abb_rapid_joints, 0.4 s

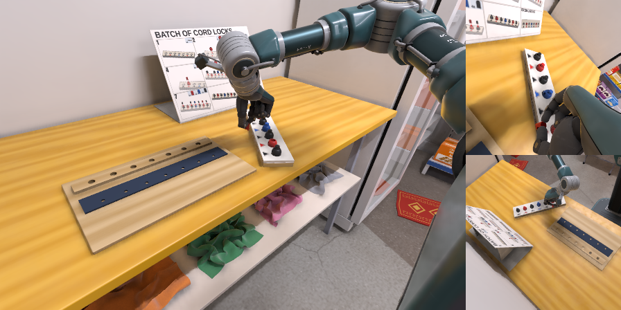R joints 111 43 -114 107 -103 104 -44, 527 -224 73, 0 0 -100, 23 -97 0, 2, tips 18 34 106, 18 56 108, 7 45 63, -10 42 56, -22 42 51. Torso joints 529. Base. Camera 138 249 367, 57 -62 -53, -71 -70 4
MoveAbsJ [111.5,42.6,-114.2,106.6,-103.2,103.8,-44.2], vmax, fine, tool0;
g_MoveTo 1.5;
Set_thumb [17.6,34.2,106.1];
Set_index [18.5,56.4,108.0];
Set_middle [6.7,44.9,62.6];
Set_ring [-10.1,42.0,56.4];
Set_little [-21.8,41.6,51.3];
Set_torso [529.2];
Set_base [0.0,0.0,0.0];

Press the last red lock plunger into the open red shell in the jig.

MoveAbsJ [115.5,41.9,-119.8,104.4,-92.8,106.5,-30.2], vmax, fine, tool0;
g_MoveTo 0.0;
Set_thumb [18.3,39.7,103.9];
Set_index [19.5,50.5,104.8];
Set_middle [6.7,44.9,62.5];
Set_ring [-10.6,41.5,56.9];
Set_little [-21.3,41.2,51.6];
